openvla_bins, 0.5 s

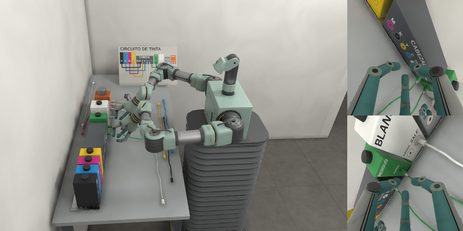R -328 21 1858, -69 64 35, 72 53 45, 28, tips 0 -20 147, 20 13 146, -19 12 147. L -313 119 1703, -68 65 36, -73 -52 -44, 24, tips 0 20 147, 18 -10 146, -18 -10 147. Base. Camera 1181, 4 -83 -56

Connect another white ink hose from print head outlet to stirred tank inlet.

128 127 127 130 128 127 44 128 128 128 128 128 128 128 128 128 127 128 128 128 128 128 43 128 128 128 128 128 128 128 128 128 128 128 128
